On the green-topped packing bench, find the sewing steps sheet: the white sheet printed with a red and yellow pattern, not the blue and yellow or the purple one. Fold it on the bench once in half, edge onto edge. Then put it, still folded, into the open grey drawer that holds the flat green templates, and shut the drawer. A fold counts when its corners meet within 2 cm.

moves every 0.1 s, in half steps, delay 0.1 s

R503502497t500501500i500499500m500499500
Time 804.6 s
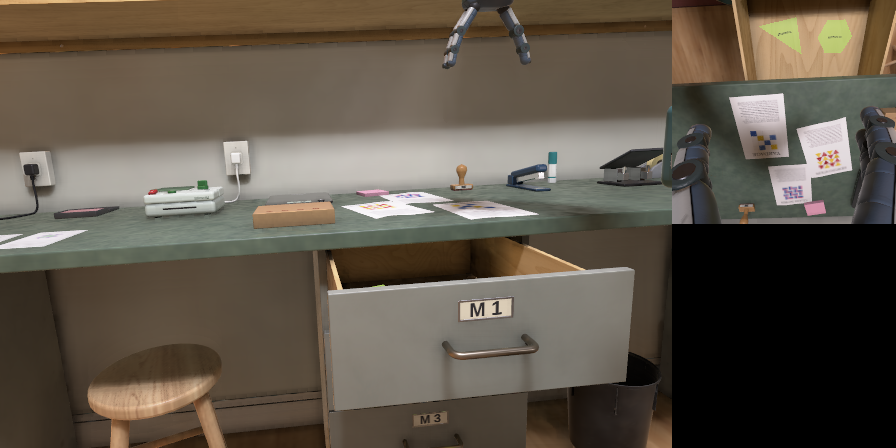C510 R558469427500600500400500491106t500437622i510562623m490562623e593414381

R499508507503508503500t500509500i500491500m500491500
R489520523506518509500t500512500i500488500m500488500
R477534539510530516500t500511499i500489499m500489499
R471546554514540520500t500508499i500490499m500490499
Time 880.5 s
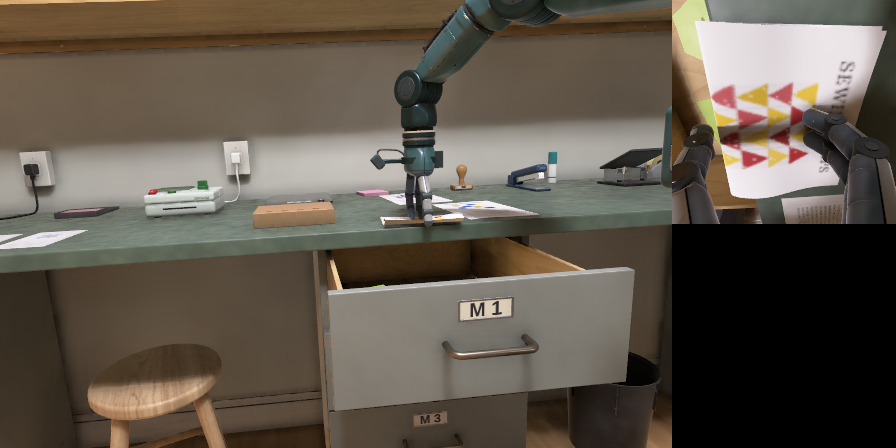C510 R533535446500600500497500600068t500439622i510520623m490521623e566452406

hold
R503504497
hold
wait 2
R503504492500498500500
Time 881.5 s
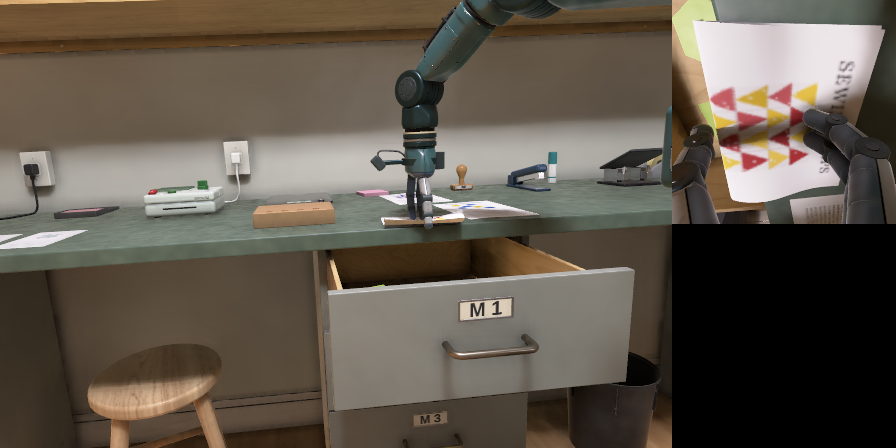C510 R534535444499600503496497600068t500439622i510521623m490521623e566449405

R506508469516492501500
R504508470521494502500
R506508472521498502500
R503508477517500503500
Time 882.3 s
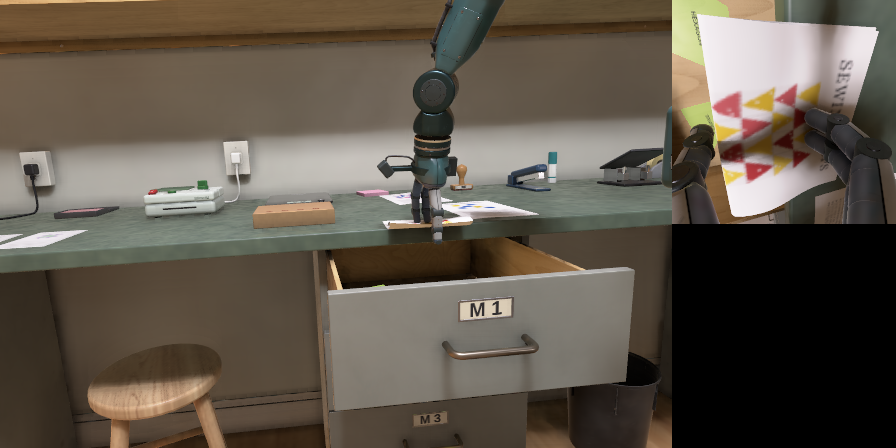C510 R534536435497597525490475596069t500439622i510522623m490522623e563438395

hold
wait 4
R503504500494498500500
R503502500490496499500
R504502499483494497500
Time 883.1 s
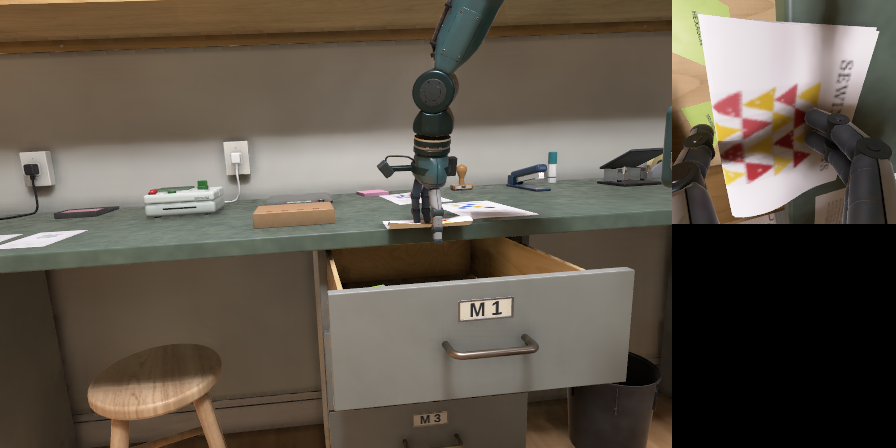C510 R534536435497597524490476597069t500439622i510522623m490522623e564439396

R504500499479494496500
R504500499477492497500
R503500500477492497500
R503502500482494499500
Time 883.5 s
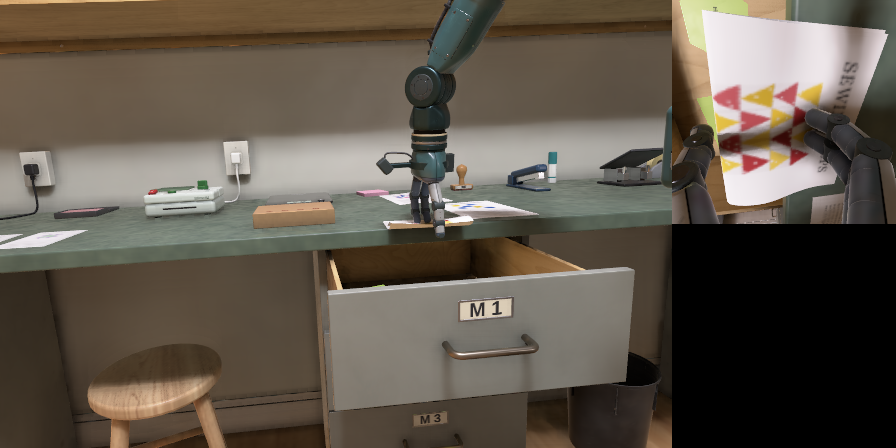C510 R535535435499599510485490598069t500439622i510522623m490521623e566441399

R504502499487496499500
R503504497492498500500
hold
hold
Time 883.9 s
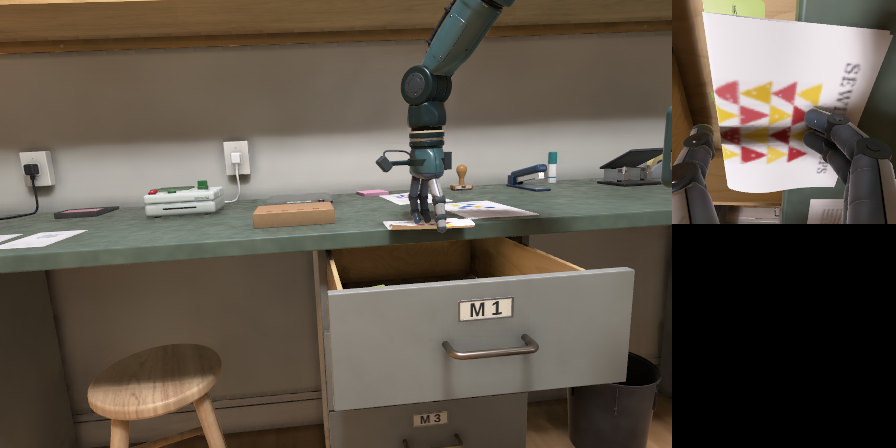C510 R535535435499600501482499598068t500439622i510522623m490521623e566443401

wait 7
Rt500509500
Rt500511500
Rt500511500
Rt500510500
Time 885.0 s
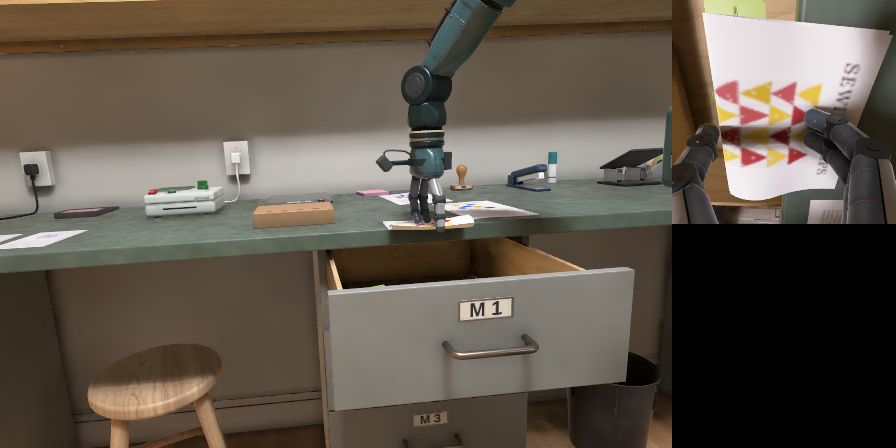C510 R535535435499600500482500598063t500444622i510522623m490521623e566444402

hold
hold
hold
hold
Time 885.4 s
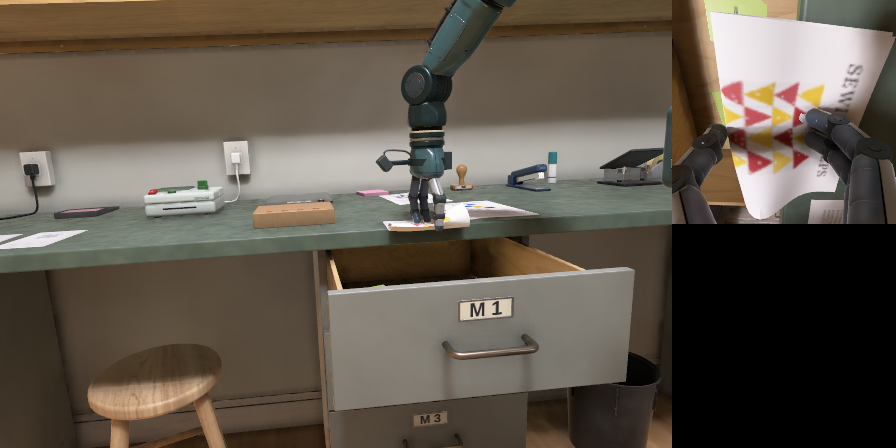C510 R535535435499600500482500598057t500450622i510522623m490521623e566444402

hold
hold
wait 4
Rt500495501
Rt500496501
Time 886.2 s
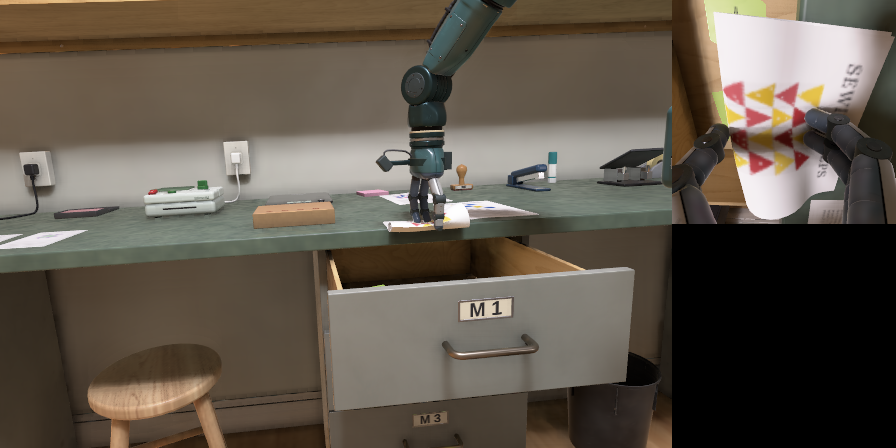C510 R535535435499600500482500598056t500451622i510522623m490521623e566444402

Rt500496501
Rt500494500
Rt500494500
Rt500493499
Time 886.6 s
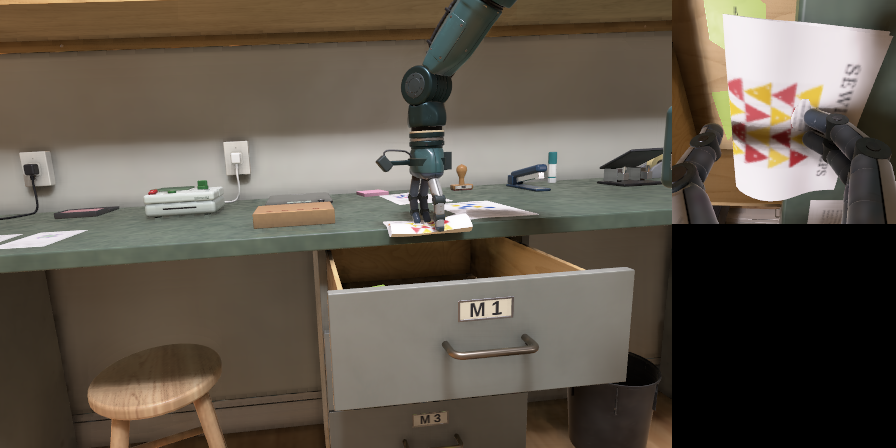C510 R535535435499600500482500598063t500443623i510521623m490520623e566444402

Rt500495499
hold
hold
hold
R503504506499498499500
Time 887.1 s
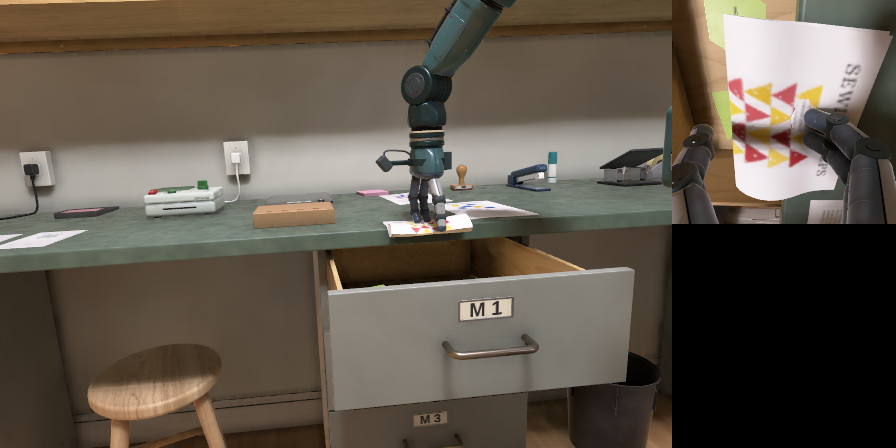C510 R535535435499600500482500598068t500439622i510521623m490520623e566444402

R504504516
R503504525
R503504534
R503504537500498500500
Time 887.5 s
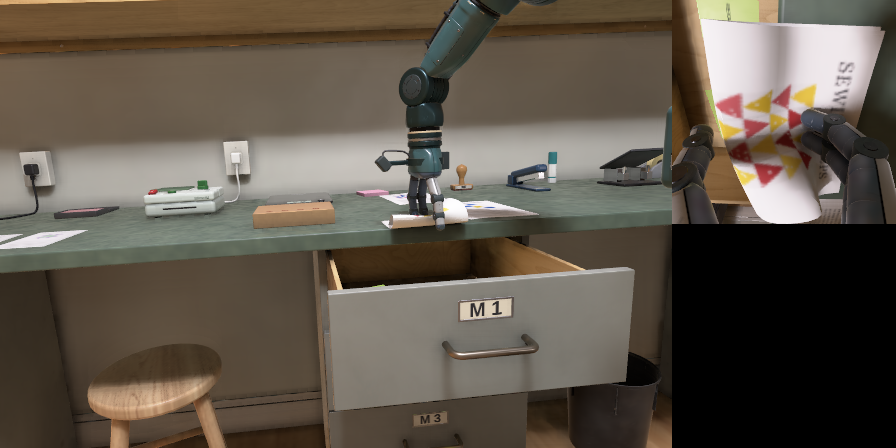C510 R535535439500600500481500598067t500439622i510519623m490519623e567446403

R503504534
R504504530496498504500
R506502525491498508500
R507500516484498515500
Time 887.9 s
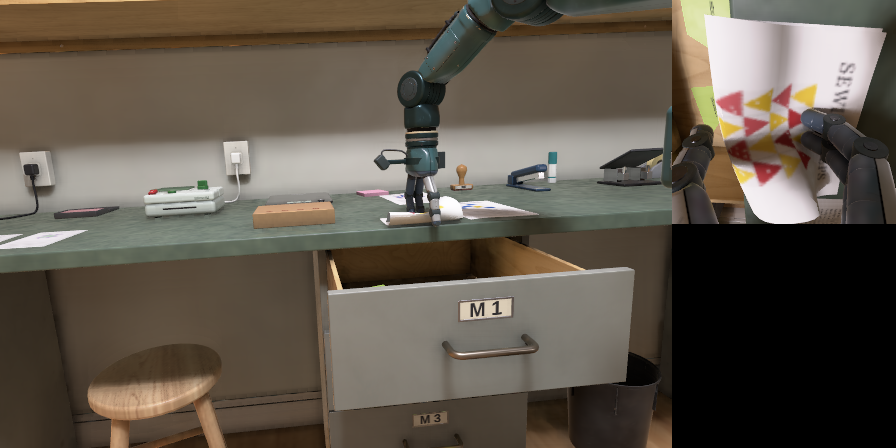C510 R535535446498600498479502598066t500439622i510519623m490519622e568452407

R507500507479496521500
R507500504476496524500
R506500503474496525500
R506500503476496527500
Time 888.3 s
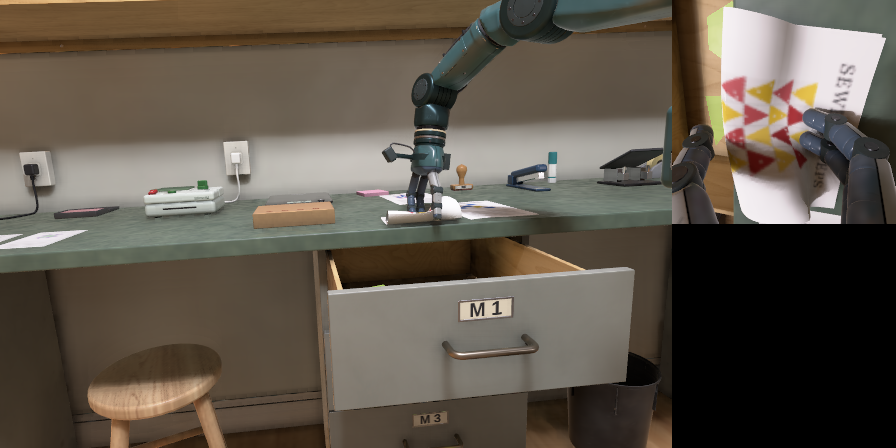C510 R535534448483597482476514596066t500438622i510520623m490518622e573457413

R507500501477496525500m500505502
R506500500480496520500m500508503
R504500499486496514500m500511503
R504502496491498508500m500513503
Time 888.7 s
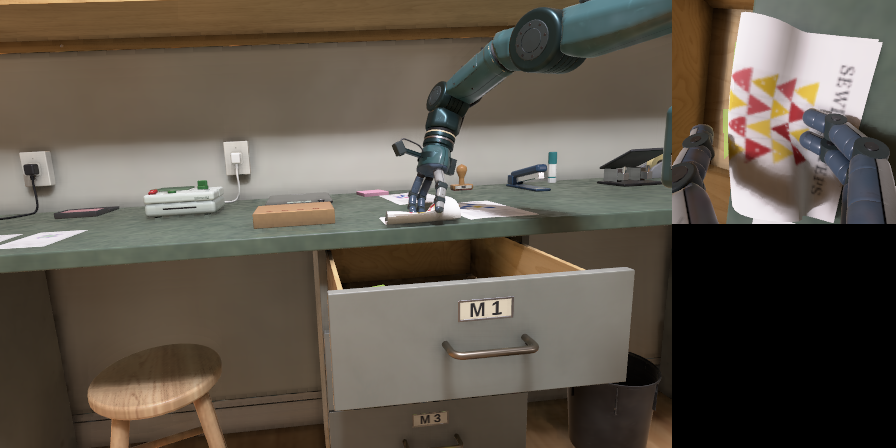C510 R536533449469589467470524592067t500438622i510520623m490518623e579468417

R504504496m500515503
R503504497m500515503
Rm500515502
hold
